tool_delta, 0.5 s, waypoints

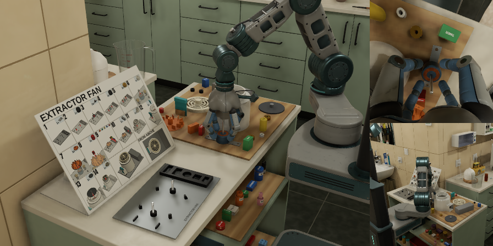R 119 752 1331, 0 100 0, -85 0 -52, 57, tips 0 -38 157, 38 0 158, 0 38 157, -38 0 157. Base. Camera 797, -1 47 88, 100 1 0

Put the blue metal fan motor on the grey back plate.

R500500508500500501498t500502500i498500500m500498500r502500500
